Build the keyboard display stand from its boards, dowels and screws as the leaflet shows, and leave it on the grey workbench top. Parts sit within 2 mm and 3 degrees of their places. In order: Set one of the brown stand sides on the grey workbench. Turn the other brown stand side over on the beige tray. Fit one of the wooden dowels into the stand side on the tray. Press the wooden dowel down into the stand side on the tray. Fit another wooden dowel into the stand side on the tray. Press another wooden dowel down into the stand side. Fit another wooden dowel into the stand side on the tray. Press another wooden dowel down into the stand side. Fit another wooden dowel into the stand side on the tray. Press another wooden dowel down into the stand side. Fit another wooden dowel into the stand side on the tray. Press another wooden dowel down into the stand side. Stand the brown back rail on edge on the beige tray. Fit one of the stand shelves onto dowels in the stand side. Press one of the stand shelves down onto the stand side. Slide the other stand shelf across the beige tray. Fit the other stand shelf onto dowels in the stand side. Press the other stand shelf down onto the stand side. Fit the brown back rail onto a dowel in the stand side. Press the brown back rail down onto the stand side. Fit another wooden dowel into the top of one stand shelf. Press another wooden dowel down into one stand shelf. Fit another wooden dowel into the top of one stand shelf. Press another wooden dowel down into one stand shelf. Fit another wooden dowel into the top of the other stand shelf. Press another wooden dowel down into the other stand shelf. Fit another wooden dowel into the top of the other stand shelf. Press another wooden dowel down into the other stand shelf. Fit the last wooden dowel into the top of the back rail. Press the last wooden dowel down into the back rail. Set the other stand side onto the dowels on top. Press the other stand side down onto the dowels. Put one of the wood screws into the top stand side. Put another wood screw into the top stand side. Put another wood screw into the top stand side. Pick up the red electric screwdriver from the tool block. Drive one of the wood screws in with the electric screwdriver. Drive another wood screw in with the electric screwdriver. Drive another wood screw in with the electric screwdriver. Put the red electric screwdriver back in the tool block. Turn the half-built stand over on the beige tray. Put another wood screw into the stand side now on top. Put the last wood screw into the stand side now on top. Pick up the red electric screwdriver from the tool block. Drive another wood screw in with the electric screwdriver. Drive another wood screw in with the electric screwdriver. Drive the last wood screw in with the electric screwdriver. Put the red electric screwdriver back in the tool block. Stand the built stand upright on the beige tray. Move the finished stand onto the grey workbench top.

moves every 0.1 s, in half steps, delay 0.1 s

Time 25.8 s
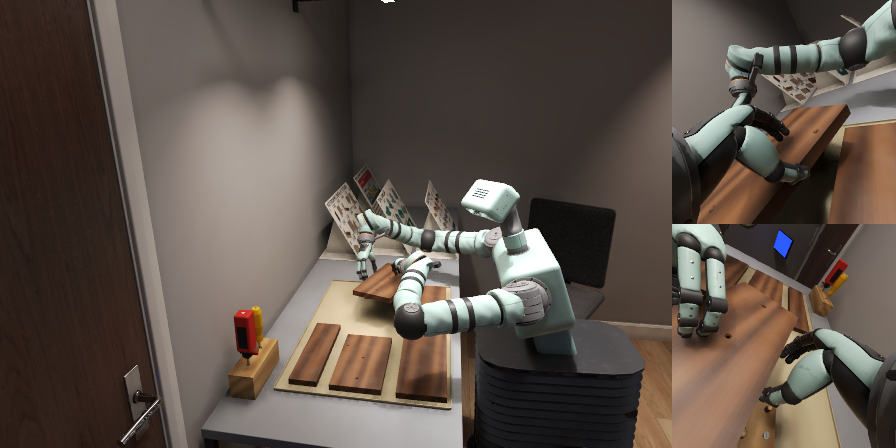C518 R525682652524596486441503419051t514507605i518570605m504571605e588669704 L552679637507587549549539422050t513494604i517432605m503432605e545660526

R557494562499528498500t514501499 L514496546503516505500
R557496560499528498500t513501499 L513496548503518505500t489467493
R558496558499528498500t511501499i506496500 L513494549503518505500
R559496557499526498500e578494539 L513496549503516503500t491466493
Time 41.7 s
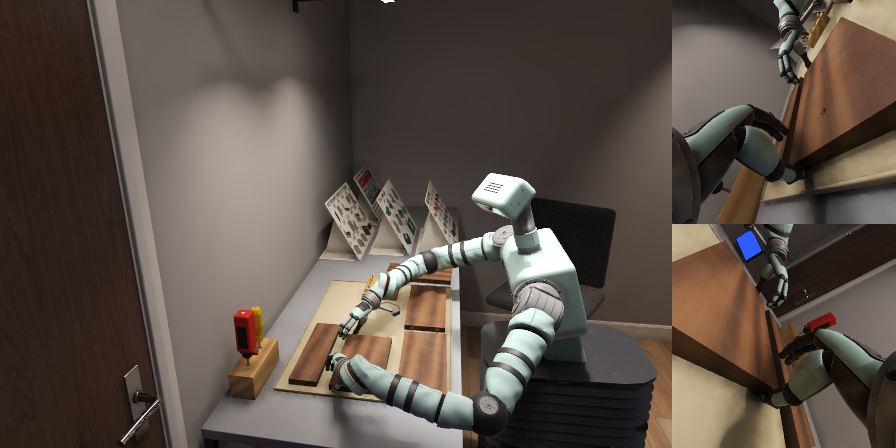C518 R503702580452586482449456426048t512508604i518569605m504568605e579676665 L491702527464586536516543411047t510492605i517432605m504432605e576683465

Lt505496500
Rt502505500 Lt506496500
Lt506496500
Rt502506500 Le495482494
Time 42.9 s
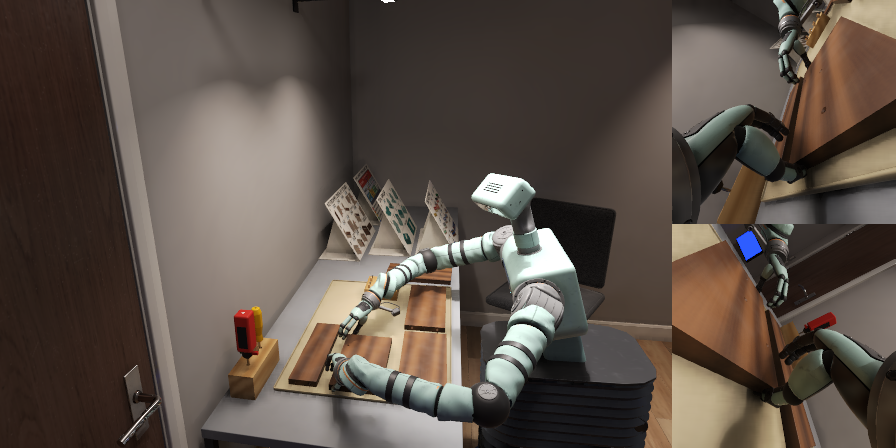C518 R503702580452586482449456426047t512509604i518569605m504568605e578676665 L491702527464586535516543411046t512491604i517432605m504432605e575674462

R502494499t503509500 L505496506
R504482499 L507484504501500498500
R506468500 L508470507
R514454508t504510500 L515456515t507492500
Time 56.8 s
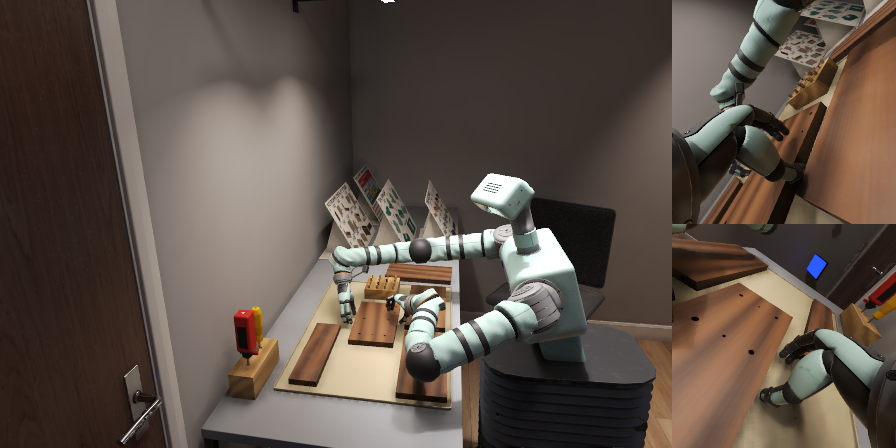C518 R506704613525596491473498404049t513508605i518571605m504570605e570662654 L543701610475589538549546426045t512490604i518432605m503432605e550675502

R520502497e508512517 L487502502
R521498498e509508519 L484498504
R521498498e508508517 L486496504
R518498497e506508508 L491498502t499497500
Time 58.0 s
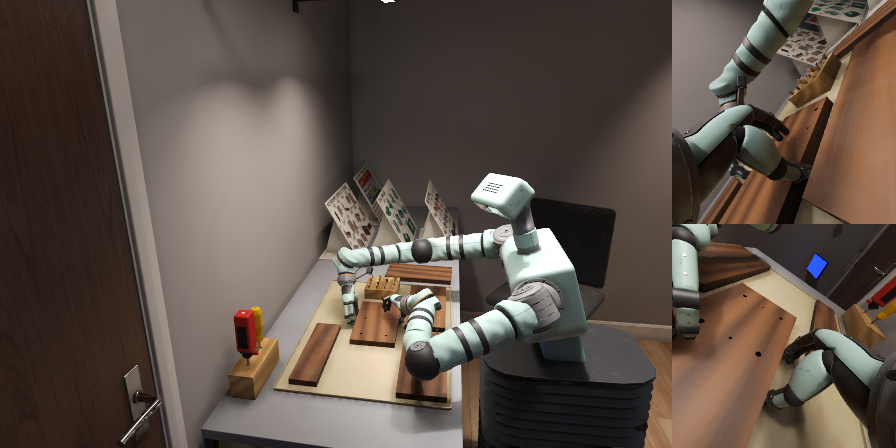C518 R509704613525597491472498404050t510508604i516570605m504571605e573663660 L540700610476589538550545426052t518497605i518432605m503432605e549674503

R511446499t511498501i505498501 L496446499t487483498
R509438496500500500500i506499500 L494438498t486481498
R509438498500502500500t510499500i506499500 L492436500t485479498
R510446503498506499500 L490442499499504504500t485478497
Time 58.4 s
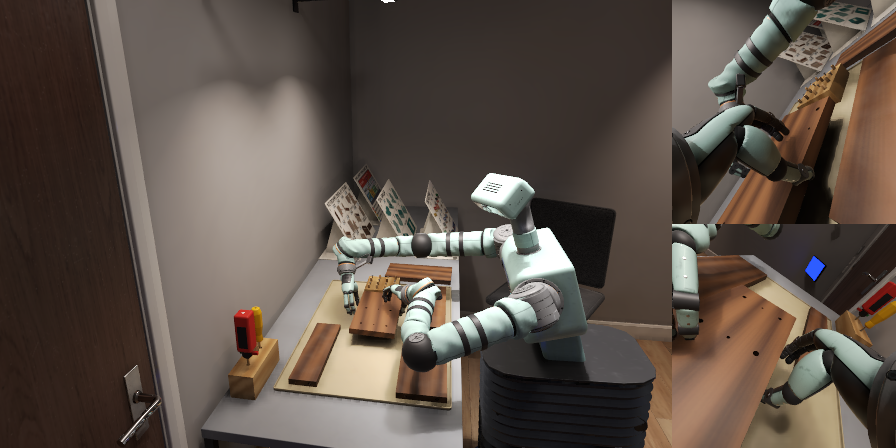C518 R509693613524597492471499404050t512507605i517570606m504571605e572659661 L540691610476589538550545426053t518497605i518432605m503432605e547668503

R510458507498510499500 L490456497499508504500t484476496
R511474513499518498500t510499500 L489472495501510504500t484475496
R511486518499524498500i505499500 L485484494501512502500t483474495
R513494518498526499500 L481490493499516502500t484473495
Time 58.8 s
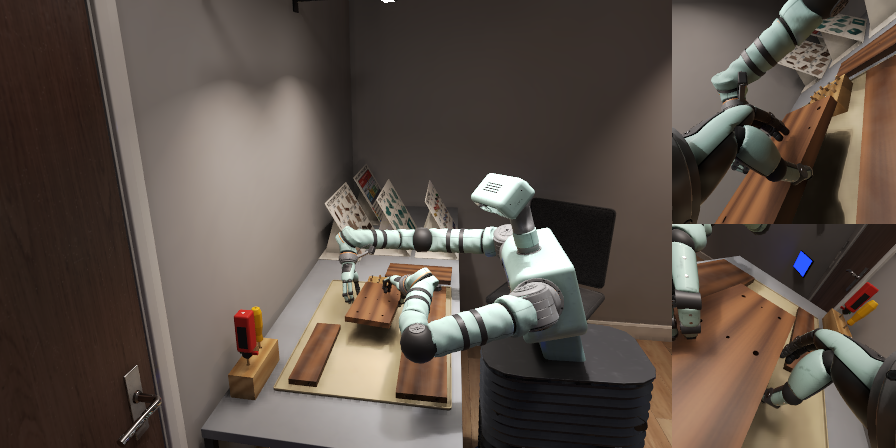C518 R509686617522597488458498409050t512508605i518570605m504571605e575655668 L540683609479590539545545423051t516496605i518432605m503432605e546660500

R515496519498528499500 L481492493501516504500t484472494e502476478
R517496520499528498500 L481494494501516504500t484471494e503478482
R518496518499528498500 L479496494501518504500t485470493
R517496513498528499500 L478494496501516504500t485470493
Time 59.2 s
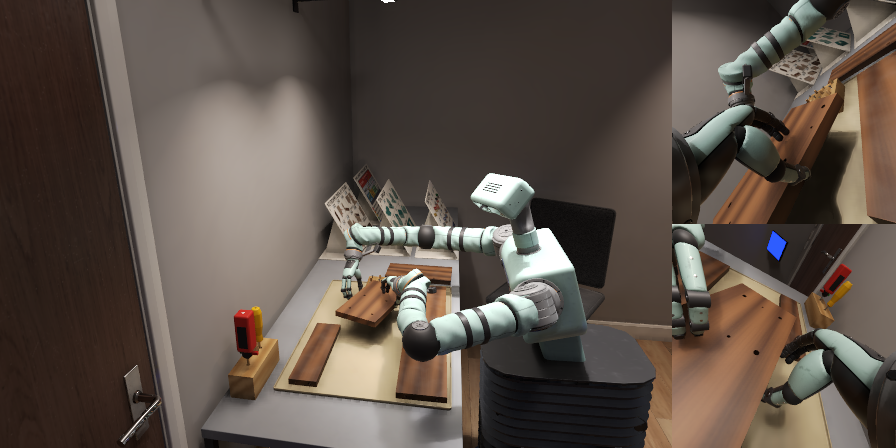C518 R510686622519597483438498422050t512508605i517571605m504571605e581656678 L537683607484590541536544418050t513495604i518432605m503432605e547656496

R518498511499528498500t511499500 L478494496501516504500t486469493
R519498512497526497500 L478494498501518504500t488469492
R520498510496526499500 L475494499501518504500t489468492
R521496506498526499500i506497500 L477496500501518502500t490467492
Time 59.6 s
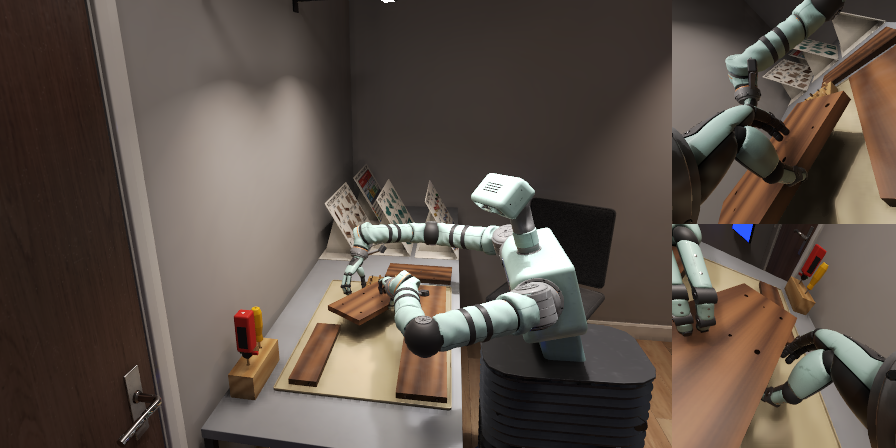C518 R511686627515597479423498436050t513509605i517572605m504571605e586655684 L535683606488590542527544414049t510494604i518432605m503432605e548652494

R522496504499526498500t510498499e521486523 L477494500503518503500t491467492
R522496504497526497500 L479494502503518503500t493467492
R520496502496526499500 L478494504503516503500t494466492
R521496500498526499500t509497500i507496500 L476492505503514505500t495466492
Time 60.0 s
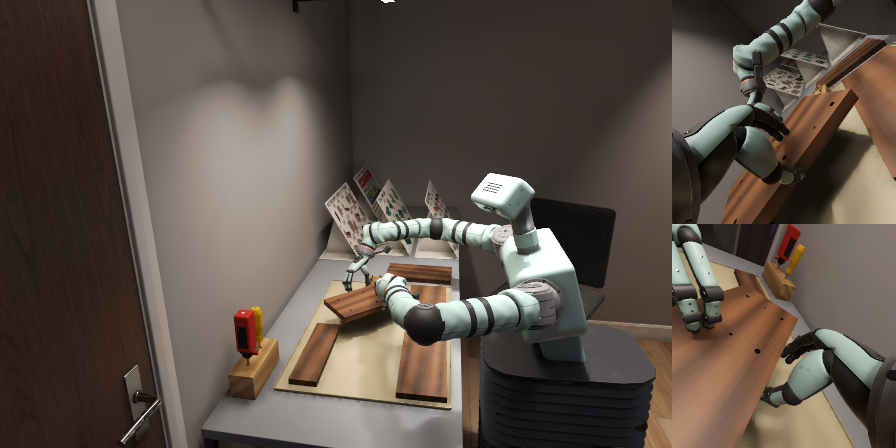C518 R513686631509597476409498458050t514509604i517572605m504571605e593651691 L530683604494590544516544412048t507493604i518432605m503432605e548641493

R521496500498526499500 L477492508501516504500t497466492
R521494498496526499500i507495500 L480494511501518502500e491544518
R520494495496526499500t506498500 L482494511504518501500t499466492e491558518
R519494493498526499500 L480494511506518502500t499467492e492560521
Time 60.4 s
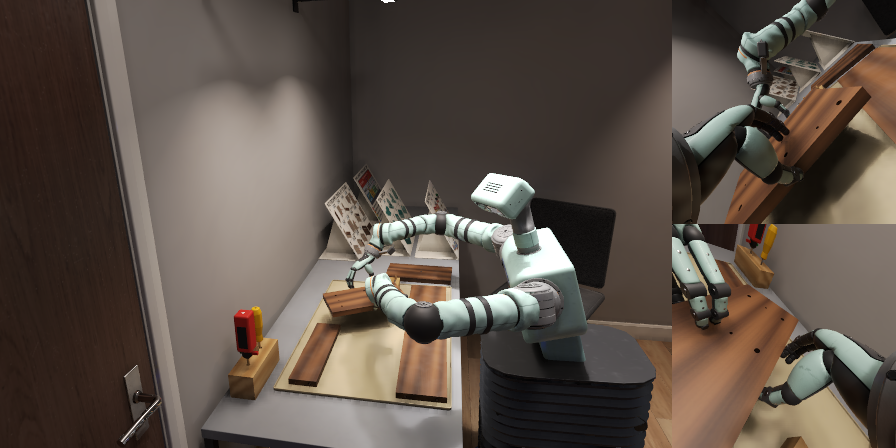C518 R516686635503597475402498481051t515507604i517571605m504571605e597648695 L525683604498590543506544410047t506492604i518432605m503432605e547646495

R519496493498526499500 L480494513504518501500t501467492e492554527
R519494491496526499500t505498500 L481494515503518503500t501468493e492546533
R519494491496526499500 L483494516503518503500t502469493
R517494490496526499500t504499501i507496501 L481494515504518501500t503469493
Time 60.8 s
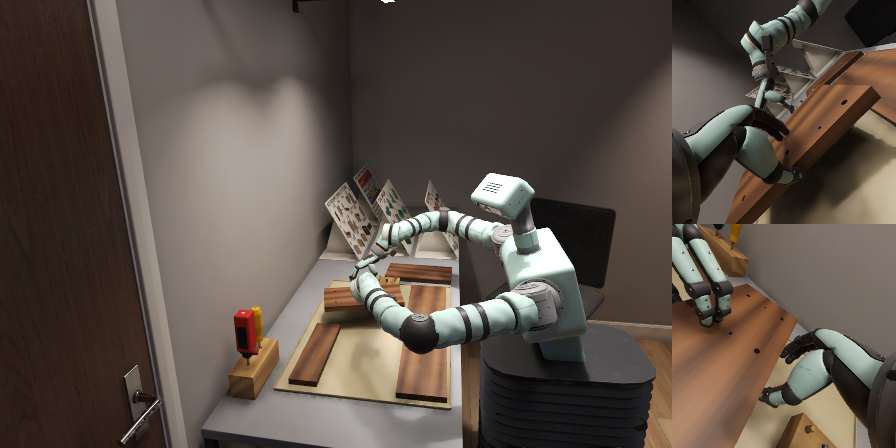C518 R519686637497597475400498505051t515507604i517571605m504571605e600645697 L519683605503590544495544410046t507491604i518432605m503432605e546654499

R516496488498524499500 L482496518504518499500t503470493
R514500487498522499500 L485500516504516501500t504471494
R514506487498518501500t503498500i506497500 L489506516504514501500
R511518484498512501500t500509499i501494499m500497500 L494518515504510501500t504472495
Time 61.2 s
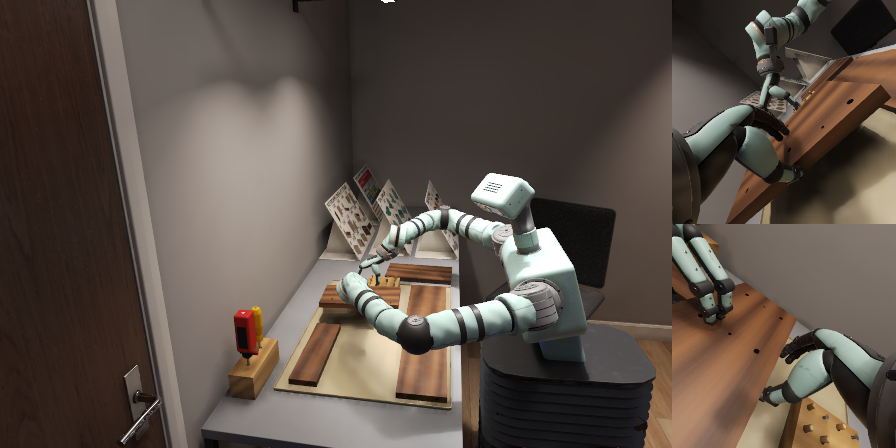C518 R521687637493597476403498523050t514508605i518571606m504571605e600644697 L515684606507590543486544411046t509490604i518432605m503432605e545657504

R506530485498506499500t500521496i500486498m500493499 L500530515504506501500t503473495e502542530
R504540485498502499500t502531492i500479496m500490498 L503540511t503474495e505548524
R504544487t503520496i502482498m500494499 L506546508t503475495
R504532487t502502500i503491499m500500501 L506530508t503476496
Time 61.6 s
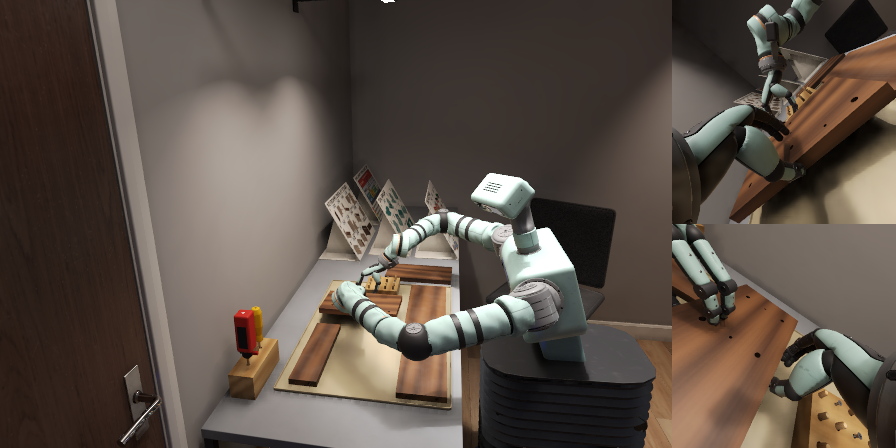C518 R522695637491597476405499530021t513530601i514564604m504563604e599648696 L514692607509589544483545412044t511489604i518432605m503432605e546664508

Rt500488503i503499500m500504501 L508510509t502477496
Rt500485504i503502501m500505501
Rt500486503i504503501m500504501 Lt501477496
Rt501489502i504502501m500504501 Lt501478497
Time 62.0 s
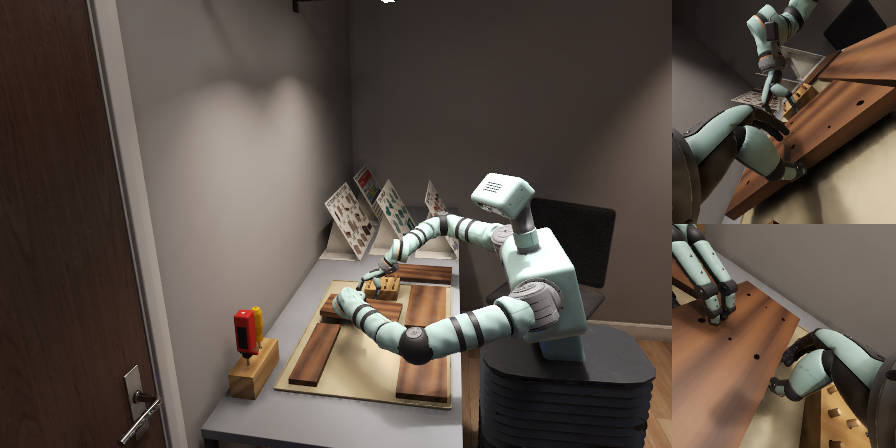C518 R522699637491597476404499530031t511522603i514566605m503566605e599650696 L514696607508589544483545412045t512489604i518432605m503432605e546667509

R497504489499494498500t502491501i504501500 L508504507504498495500
R493516490498490493500i504500500 L511518505503494490500
R495518490498494493500t503495500i504500500 L511522505502498492500t501478497
R499514489497500497500t504495500 L508518507501506498500
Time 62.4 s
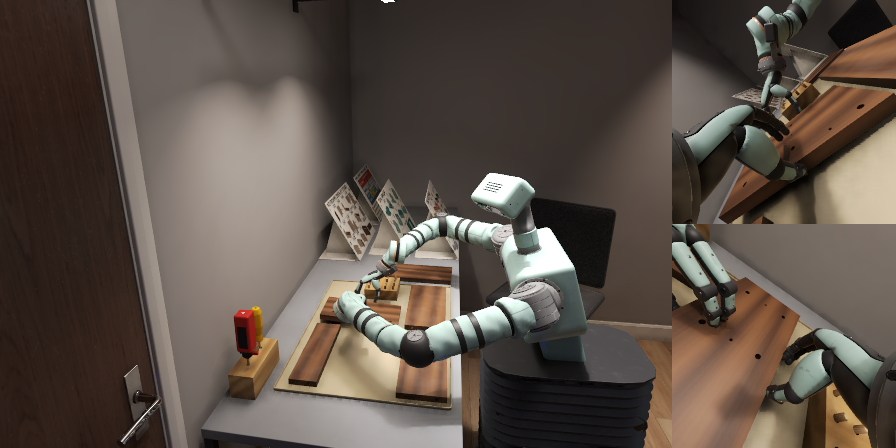C518 R521702637496597475404503527042t509514604i514569605m503569606e598652695 L515700607511589544487546412046t512490605i518432605m503432605e547670509

R501506490498502501500 L508506507500506500500t502478497
R503500490m500501500
hold
Ri503500500 L506496508
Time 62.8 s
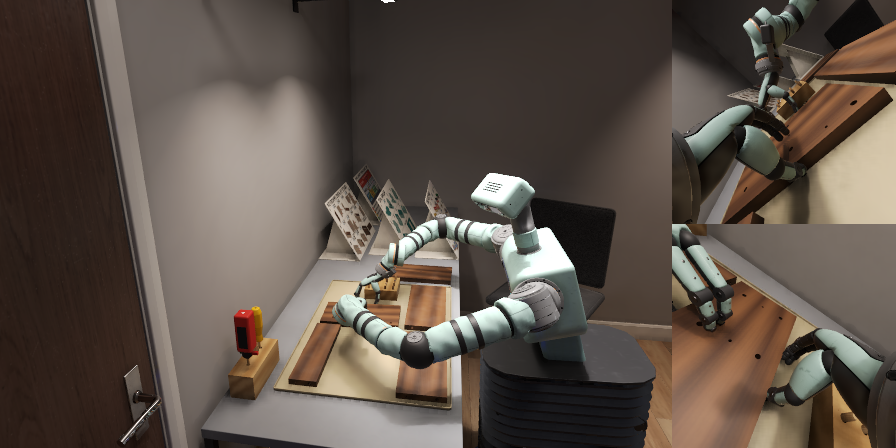C518 R521704637496597475404503528044t508513604i515570605m503570606e598652695 L515701607512589543485545412045t512490605i518432605m503432605e547671510

hold
hold
Lt503479496
hold
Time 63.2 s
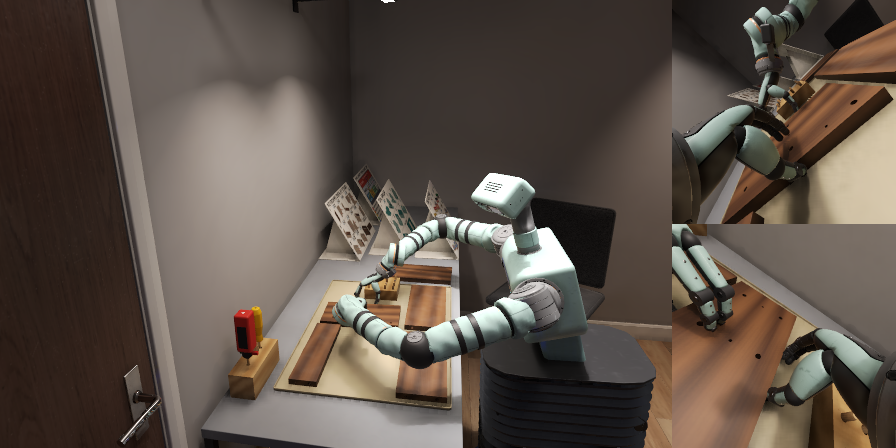C518 R521704637496597475404503528044t508513604i515570605m503570606e598653695 L515701607512589543485545412045t512490605i518432605m503432605e547671510

hold
Lt503479497
hold
hold
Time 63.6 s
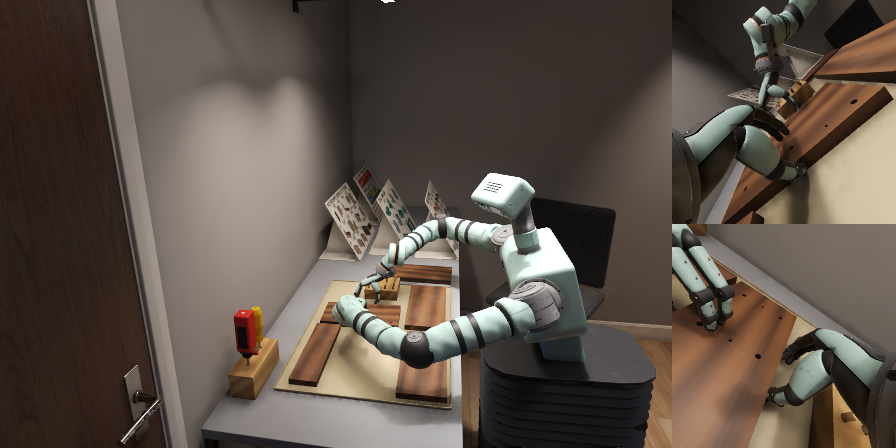C518 R521704637496597475404503528044t508513604i515570605m503570606e598653695 L515702607512589543485545412045t512490605i518432605m503432605e547671510

hold
L508494507t503479497
hold
L508494507502502499500
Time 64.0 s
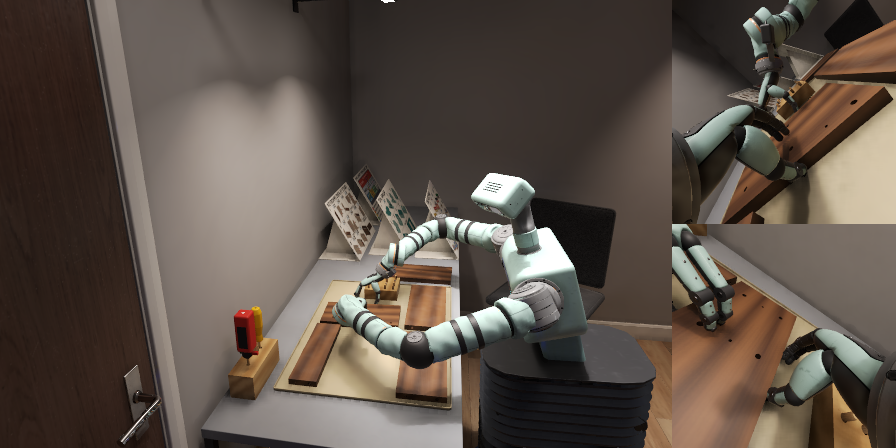C518 R521704637496597475404503528045t508513604i515570605m503570606e598653695 L515701607512589543485545412045t512490605i518432605m503432605e547671510

hold
Lt503480497
L506494508
hold
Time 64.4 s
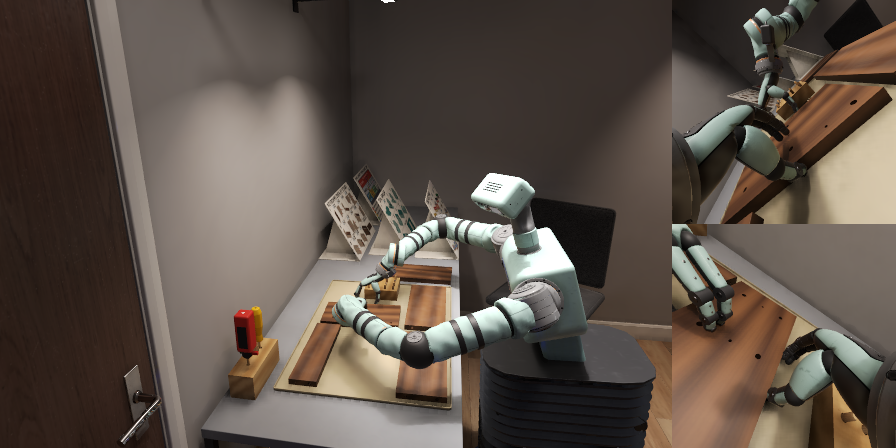C518 R521704637496597475404503528045t508513603i515570605m503570606e598653695 L515701607513589543485545412045t513490605i518432605m503432605e547671510

hold
hold
hold
hold
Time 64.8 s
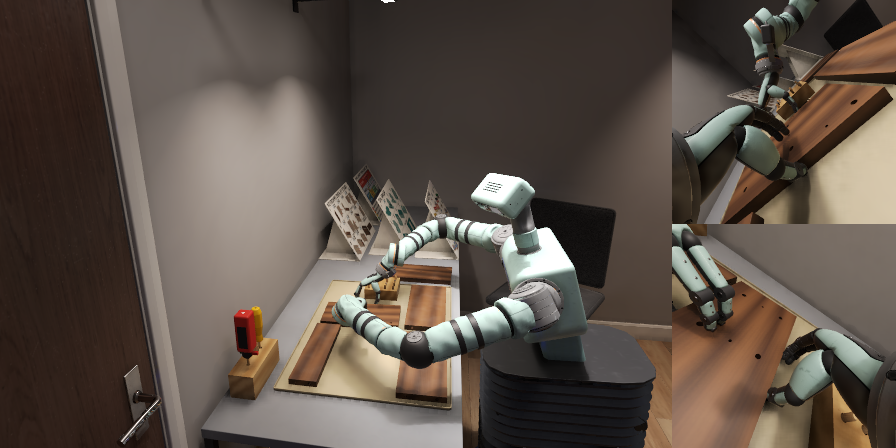C518 R521704637496597475404503528045t508513603i515570605m503570606e598653695 L515701607513589543485545412045t513490605i518432605m503432605e547671510

hold
hold
hold
hold
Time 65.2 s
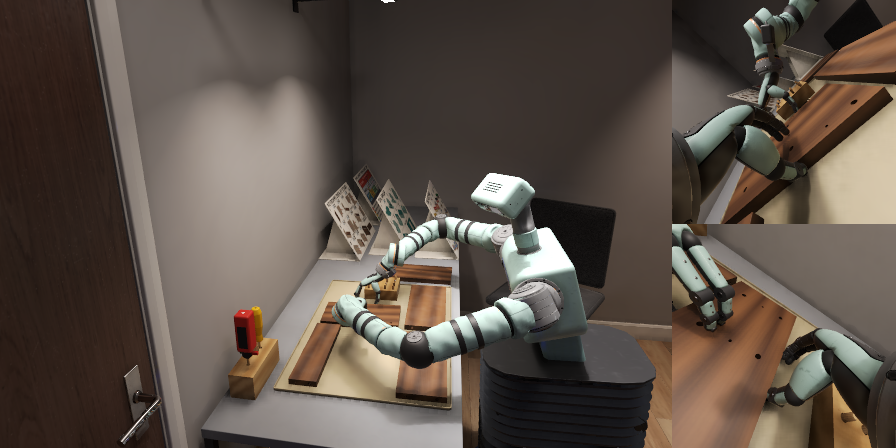C518 R521704637496597475404503528045t508513603i515570605m503570606e598653695 L515701607513589543485545412045t513490605i518432605m503432605e547671510

hold
hold
hold
hold
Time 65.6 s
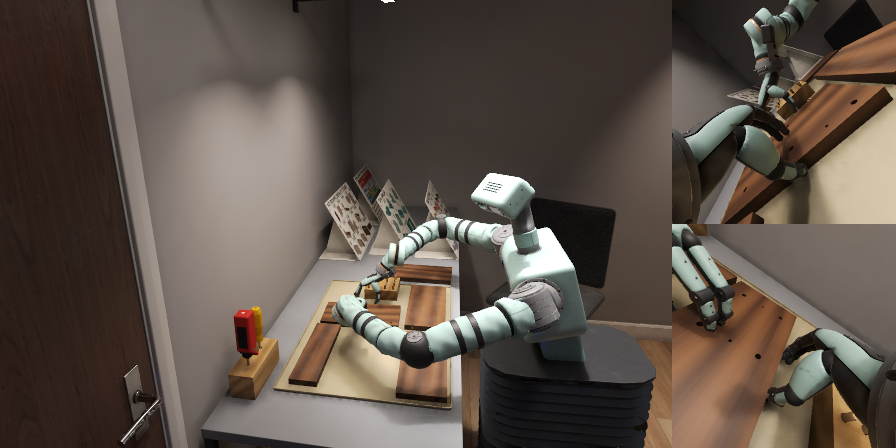C518 R521704637496597475404503528045t508513603i515570605m503570606e598653695 L515701607513589543485545412045t513490605i518432605m503432605e547671510

hold
hold
hold
hold
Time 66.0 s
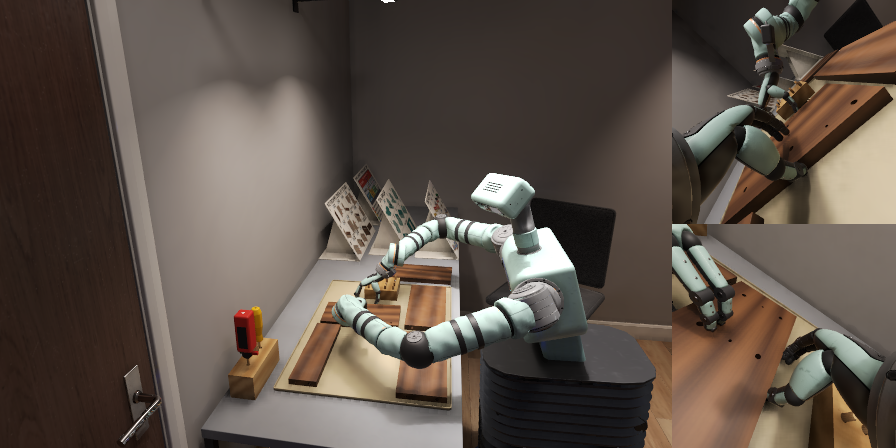C518 R521704637496597475404503528045t508513603i515570605m503570606e598653695 L515701607513589543485545412045t513490605i518432605m503432605e547671510

hold
hold
hold
hold
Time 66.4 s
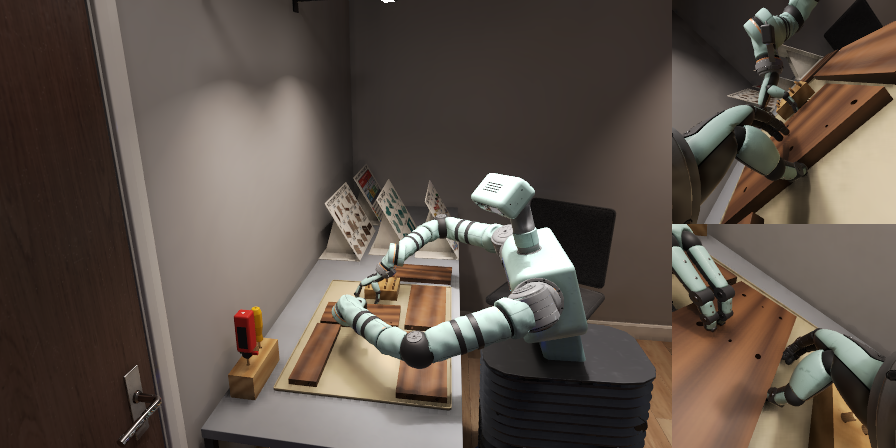C518 R521704637496597475404503528045t508513603i515570605m503570606e598653695 L515701607513589543485545412045t513490605i518432605m503432605e547671510

hold
hold
hold
hold
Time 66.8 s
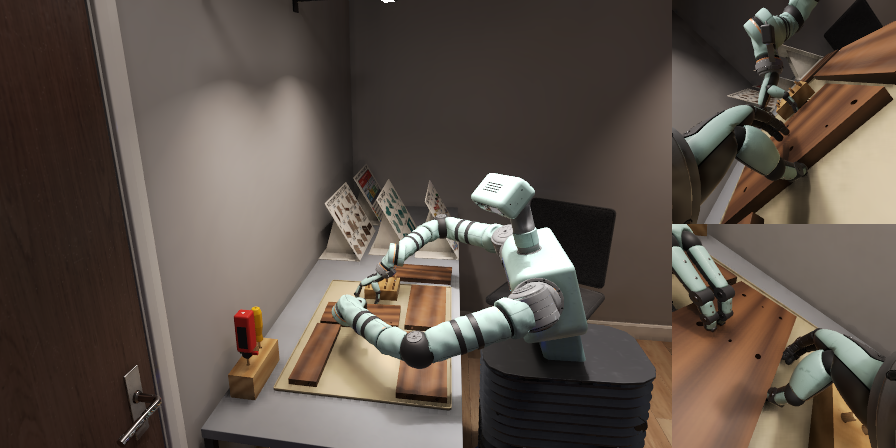C518 R521704637496597475404503528045t508513603i515570605m503570606e598653695 L515701607513589543485545412045t513490605i518432605m503432605e547671510

hold
Lt502480497
hold
hold
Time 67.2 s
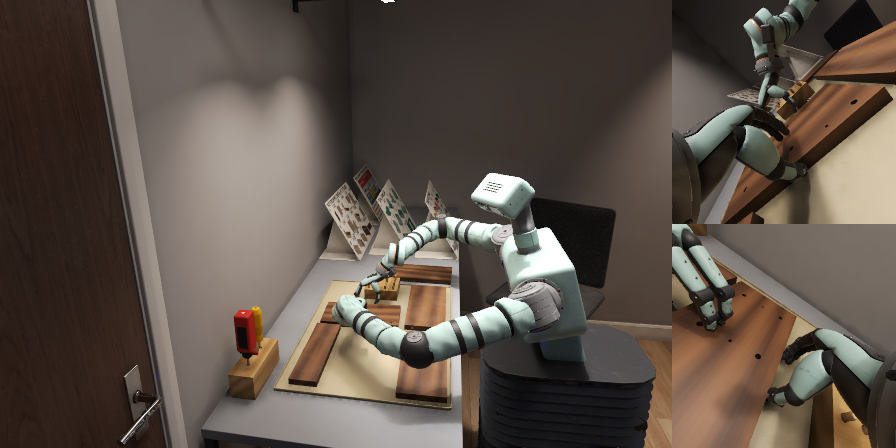C518 R521704637496597475404503528045t508513603i515570605m503570606e598653695 L515701607513589543485545412045t513490605i518432605m503432605e547671510

hold
hold
hold
hold
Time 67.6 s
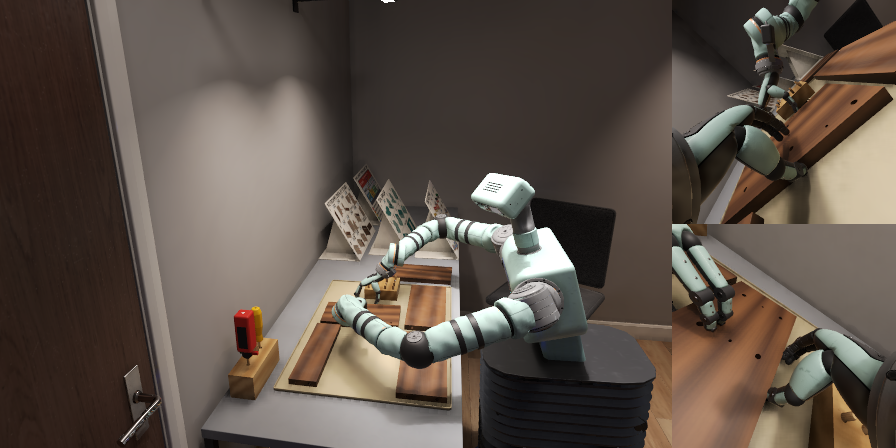C518 R521704637496597475404503528045t508513603i515570605m503570606e598653695 L515701607513589543485545412045t513490605i518432605m503432605e547671510

R503496497 L506496500
R505496504 L504496493
R505496510 L501494488
R505494512 L502490486t501487497
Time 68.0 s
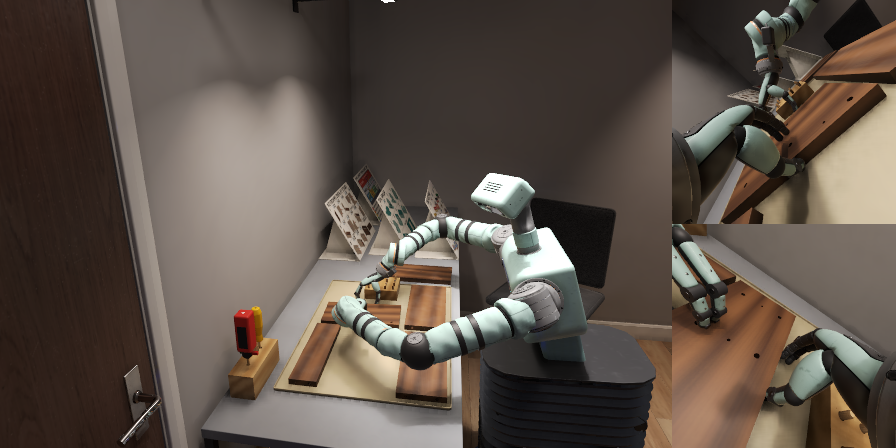C518 R521704638496597475404503528045t510512604i517570605m503570606e599652696 L515702606513589543484545412037t514482604i518432605m503432605e547671509

R505484512t502498501 L501482488t500493498
R504472509t501497500i500501500 L501472490t500499500
R500456506t500498500 L498456491t499511502
R500446506 L500446494t499515502
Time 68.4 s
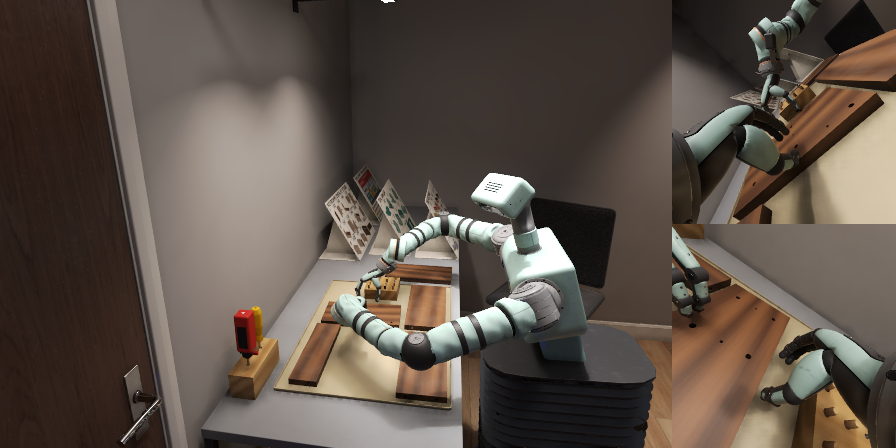C518 R522700641496597474404503527048t513509604i518570605m503570606e601651697 L514697603513589544484546412029t514474602i518432605m503432605e547670507

R501460504 L501460496t499514501
Lt499508501
hold
hold
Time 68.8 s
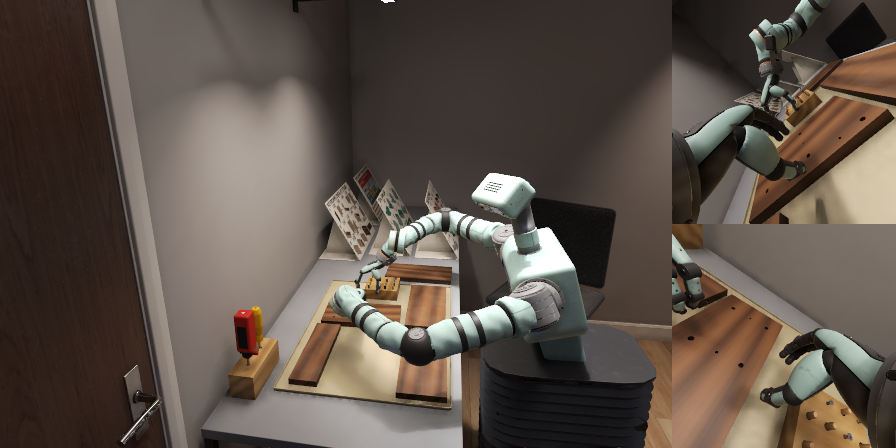C518 R521694641495597474404503527049t512508604i518570605m503570606e601647698 L514691603513589544484546412044t513488604i518432605m503432605e546666506

hold
R503496497
hold
R503496497 L502496499
L502496499
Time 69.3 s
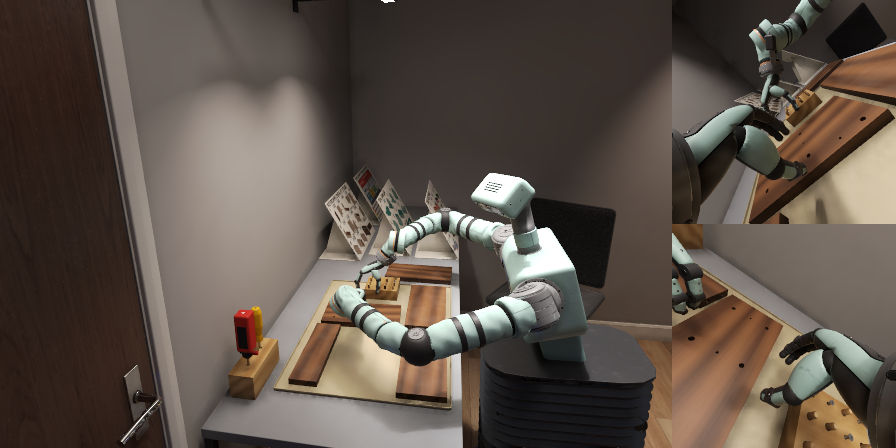C518 R521694641496597474404503527049t512508604i518570605m503570606e601647698 L514691603513589544484546412045t513489605i518432605m503432605e546666506

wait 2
Lt504499500i500497500m500499500
L502496499t524487499i501483498m500490502
Lt542467489i503466491m500469499
Lt541449474i504460484m500451489
Lt519441463i504466480m500456484
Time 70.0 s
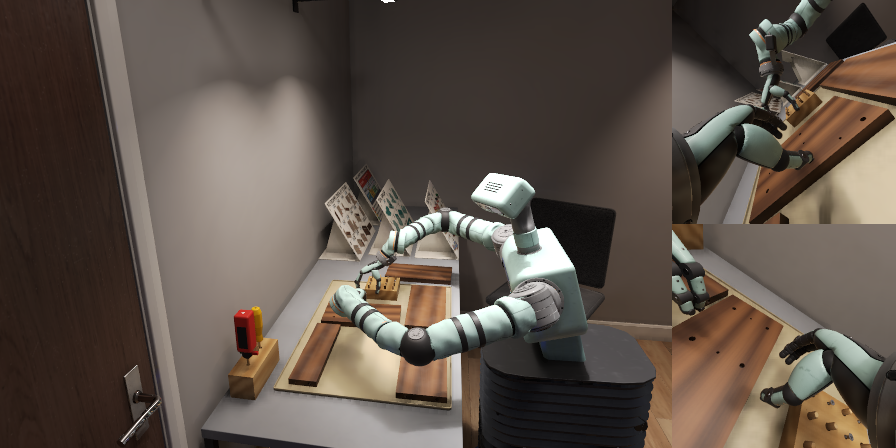C518 R521694641496597474404503527049t512508604i518570605m503570606e601647697 L514691603513589544484546412048t536478604i519416603m503420607e546666506

Lt494451466i502480485m500474485
Lt486471480m500490491
Lt487488492i500496495m500494494
Lt494496498m500495494
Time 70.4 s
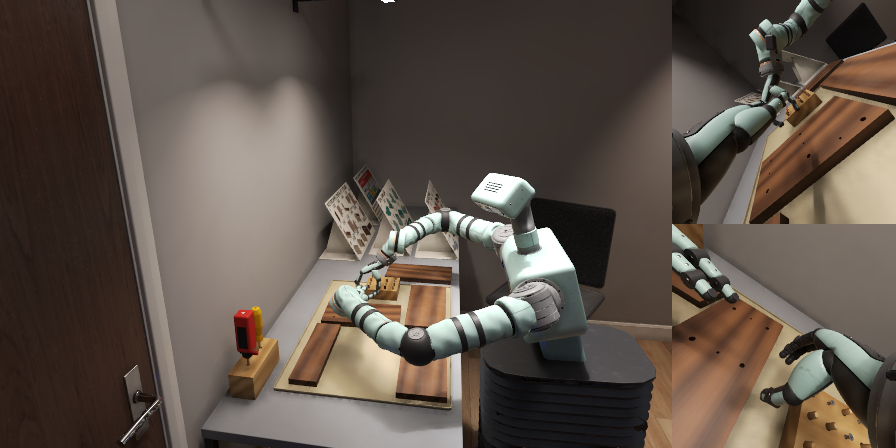C518 R521694641496597474404503527049t512508604i518570605m503570606e601647697 L514691603513589544484546412025t553417565i522382584m503377591e546666506

Rt500499501i500501501m500501500 Lt497498500
Rt500495501i501506501m500504500
Rt500489501i502512501m501510501
Rt500485499i502515499m502515500 Lm500499500
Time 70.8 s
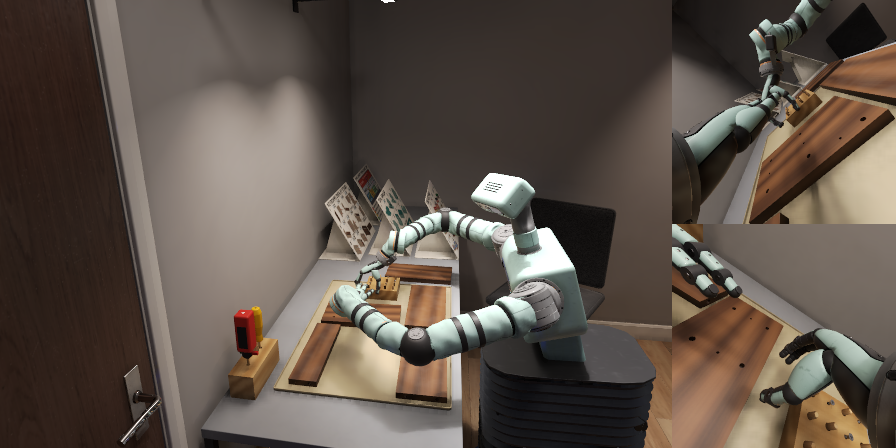C518 R521694641496597474404503527055t512505605i518574606m503572606e601647697 L514691603513589544484546412025t547413563i522380581m503372585e546666506

Rt500486498i502512498m502515499 Lm500500501
Lm500500501
hold
hold
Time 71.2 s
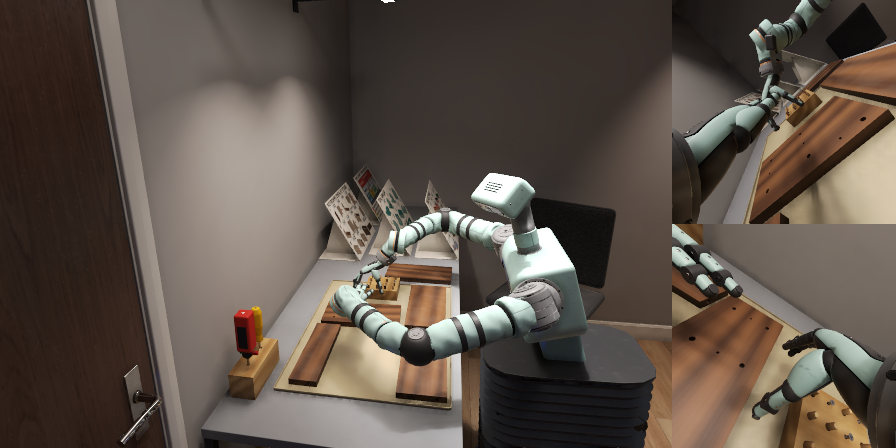C518 R521694641496597474404503527081t512490604i520588605m505588605e601647697 L514691603513589544484546412025t547413563i522380581m503371586e546666506

Rm500501500
R502488499 L504488499499500502500e504508509
R502472499e502498494 L504472499e517522521
R504458499499500502500e507496492 L505458497e527520535
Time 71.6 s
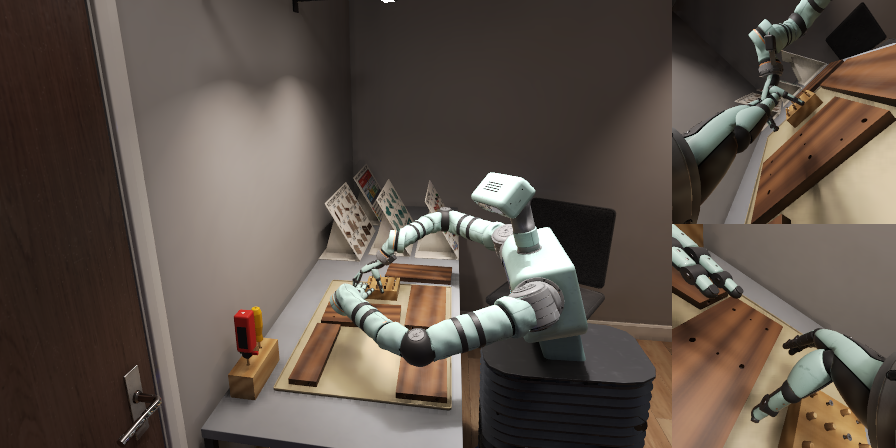C518 R521691641496597474404503527081t512489603i520589604m505590605e601646697 L514688603513589544484545412025t547413563i522380581m503371586e548668507

R504460499e506494487 L505460497e530508542
R502476499500500500500e501502488 L502476499e526506541
R500496500e496516491 L500498500e518516532
R498504499e495516494 L498506501e507514519
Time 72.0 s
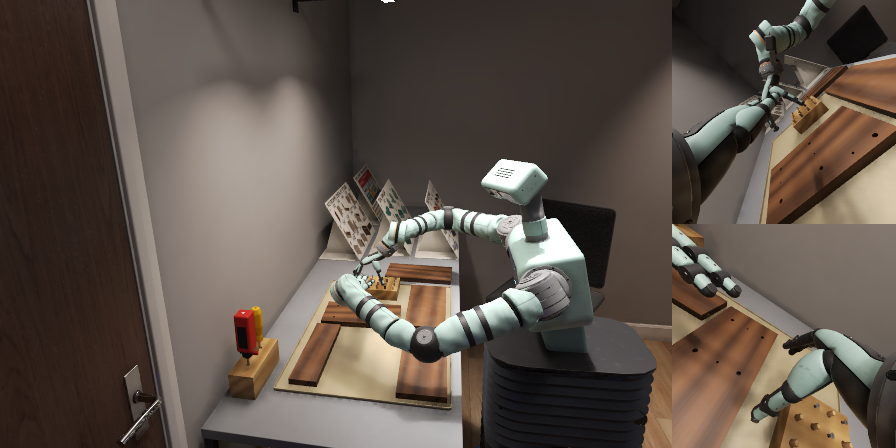C518 R522685641495596474404503527081t512489603i520589604m505590605e603646695 L514683603513589544484545412025t547413563i522380581m503371586e553671515

hold
R501496498500500500500 L502494499500500500500
hold
R506494500t500503501i500497501m500497500 L502494499500498500500
